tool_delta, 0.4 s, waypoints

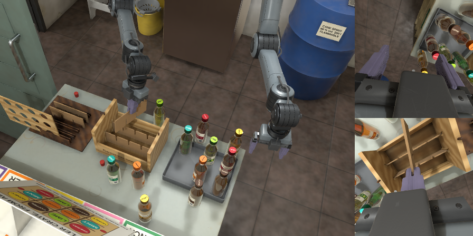R -116 1034 808, -16 97 -21, -76 1 64, 3. L 369 970 596, 0 100 0, -98 0 18, 94. Base. Camera 2134, 5 80 60, 100 -6 0

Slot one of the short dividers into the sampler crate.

R474446556507501470497 L500500500500500500500 B500500500
